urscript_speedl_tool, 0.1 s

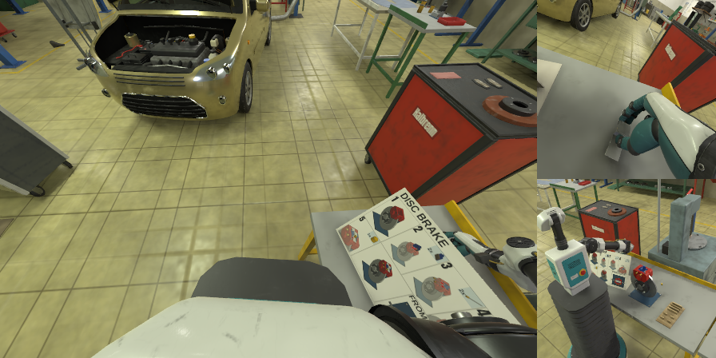R 654 712 185, -20 98 5, 21 -1 98, 25, tips 15 25 125, 24 62 126, 7 67 126, -10 40 66, -22 39 60. Base. Camera 1478, 0 81 58, 100 0 0

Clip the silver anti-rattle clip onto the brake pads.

speedl(in_tool([0.005, 0.003, -0.015, 0.00, 0.00, 0.00]), a=5)
rq_move(199)
set_thumb([0.000, 0.000, 0.000])
set_index([0.002, 0.041, 0.002])
set_middle([0.001, -0.011, 0.000])
set_ring([0.000, 0.000, 0.000])
set_little([0.000, 0.000, 0.000])
set_base([0.000, 0.000, 0.00])
